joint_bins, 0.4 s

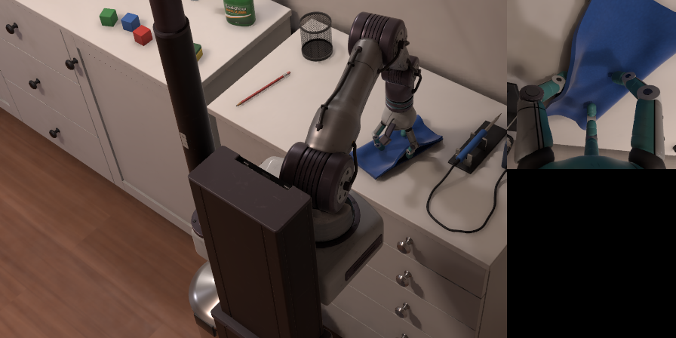R joints -15 69 83 28 -60, 468 111 22, 0 0 -100, 26 96 0, 60, tips 0 -37 124, 32 18 123, -32 19 123. Torso joints 705. Camera -641 -632 1443, 45 50 -74, 66 -75 -11

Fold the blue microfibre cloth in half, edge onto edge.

133 122 138 124 123 255 128 103 128 149 140 128 108 139 128 128
